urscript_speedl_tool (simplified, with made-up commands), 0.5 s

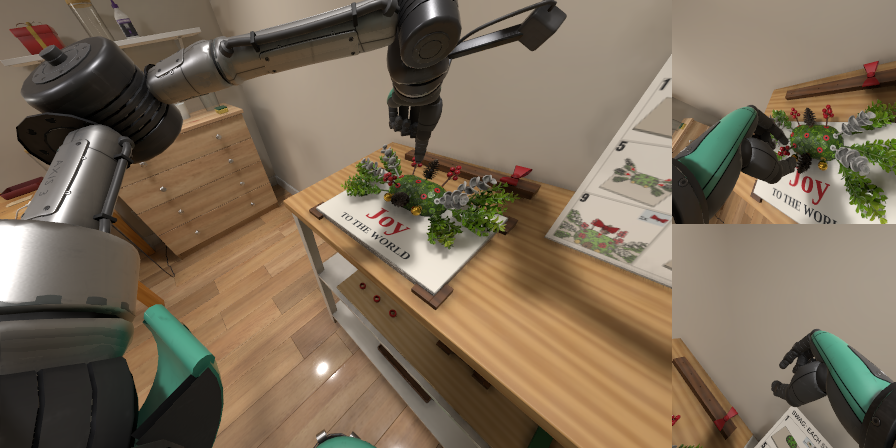R 298 -24 370, 19 86 47, 34 -51 79, 11, tips 15 29 124, 15 65 125, 6 44 74, -10 40 66, -21 39 59. L 121 188 389, 2 100 10, -23 10 -97, 11, tips 15 -28 124, 15 -65 126, 6 -44 74, -10 -40 66, -22 -39 59. Base. Head 34 28. Camera 1171, -10 66 75, 99 16 0

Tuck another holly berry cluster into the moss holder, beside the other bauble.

right: speedl(in_tool([-0.001, 0.000, -0.001, 0.00, 0.00, 0.00]), a=5)
right: rq_move(227)
right: set_thumb([0.000, 0.000, 0.000])
right: set_index([0.000, 0.000, 0.000])
right: set_middle([0.000, 0.000, 0.000])
right: set_ring([0.000, 0.000, 0.000])
right: set_little([0.000, 0.000, 0.000])
left: speedl(in_tool([0.000, 0.000, 0.000, 0.00, 0.00, 0.00]), a=5)
left: rq_move(225)
left: set_thumb([0.000, 0.000, 0.000])
left: set_index([0.000, 0.000, 0.000])
left: set_middle([0.000, 0.000, 0.000])
left: set_ring([0.000, 0.000, 0.000])
left: set_little([0.000, 0.000, 0.000])
set_base([0.054, 0.110, -0.174])
set_head([0.00, 0.00])
